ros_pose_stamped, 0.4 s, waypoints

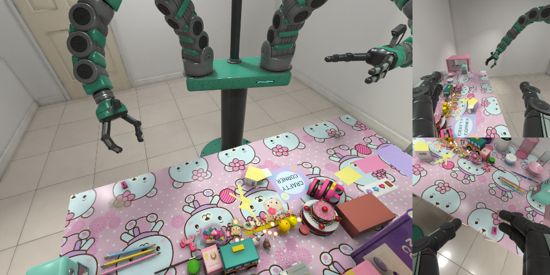R 657 -440 164, 52 36 -77, 73 -65 19, 62, tips 0 -42 145, 12 37 147, -12 37 147. L 595 229 352, 21 -97 -7, -97 -21 -9, 126, tips 0 75 145, 12 -74 147, -12 -74 147. Camera 1122 -172 604, -73 -2 -68, 3 100 -5
right_pose: {position: {x: 0.6566, y: -0.4401, z: 0.1643}, orientation: {x: -0.845, y: -0.413, z: -0.335, w: 0.051}}
right_gripper: {position: 0.0621}
right_thumb: {thumb_x: 0.0000, thumb_y: -0.0419, thumb_z: 0.1455}
right_index: {index_x: 0.0115, index_y: 0.0373, index_z: 0.1467}
right_middle: {middle_x: -0.0115, middle_y: 0.0373, middle_z: 0.1467}
left_pose: {position: {x: 0.5945, y: 0.2290, z: 0.3524}, orientation: {x: 0.549, y: -0.483, z: 0.549, w: 0.405}}
left_gripper: {position: 0.1261}
left_thumb: {thumb_x: 0.0000, thumb_y: 0.0752, thumb_z: 0.1454}
left_index: {index_x: 0.0115, index_y: -0.0741, index_z: 0.1465}
left_middle: {middle_x: -0.0115, middle_y: -0.0741, middle_z: 0.1465}

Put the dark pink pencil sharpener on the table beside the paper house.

right_pose: {position: {x: 0.6817, y: -0.4856, z: 0.0942}, orientation: {x: -0.853, y: -0.446, z: -0.270, w: 0.026}}
right_gripper: {position: 0.0475}
right_thumb: {thumb_x: 0.0000, thumb_y: -0.0329, thumb_z: 0.1455}
right_index: {index_x: 0.0115, index_y: 0.0303, index_z: 0.1467}
right_middle: {middle_x: -0.0115, middle_y: 0.0303, middle_z: 0.1467}
